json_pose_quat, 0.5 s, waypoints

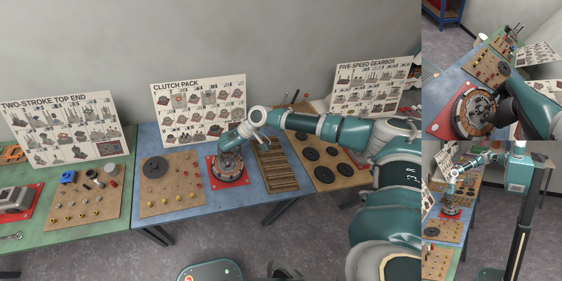R 486 -157 910, 0 -1 -100, 1 100 -1, 14, tips 15 27 124, 15 67 125, 7 44 73, -10 40 65, -22 41 58. Base. Head -11 53. Camera 126 -19 1527, 59 -11 -80, -19 -98 0
{"arm": {"position": [0.486, -0.157, 0.910], "rotation": [0.001, 0.004, 1.000, -0.005], "gripper": 0.014, "thumb": [0.015, 0.027, 0.124], "index": [0.015, 0.067, 0.125], "middle": [0.007, 0.044, 0.073], "ring": [-0.010, 0.040, 0.065], "little": [-0.022, 0.041, 0.058]}, "base": [0.000, 0.000, 0.000], "head": [-0.192, 0.924]}

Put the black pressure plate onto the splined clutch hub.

{"arm": {"position": [0.524, 0.029, 0.908], "rotation": [0.002, -0.006, 1.000, -0.002], "gripper": 0.023, "thumb": [0.015, 0.021, 0.124], "index": [0.015, 0.073, 0.125], "middle": [0.007, 0.044, 0.074], "little": [-0.021, 0.039, 0.060]}}
